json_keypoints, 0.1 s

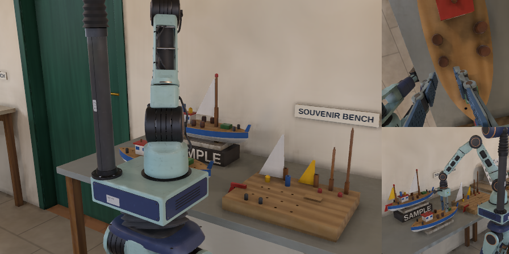R 354 273 109, 0 0 -100, 100 0 0, 38. Base. Camera -812 -680 609, 79 55 -26, 57 -82 -1
{"arm": {"points": [353.4, 272.5, 229.1, 324.7, 272.9, 109.1, 382.5, 273.1, 109.2]}, "base": [0.0, 0.0, 0.000]}

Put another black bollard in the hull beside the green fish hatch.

{"arm": {"points": [350.8, 225.7, 230.1, 321.9, 225.9, 110.1, 379.7, 226.2, 110.1]}, "base": [-0.1, 0.1, 0.000]}
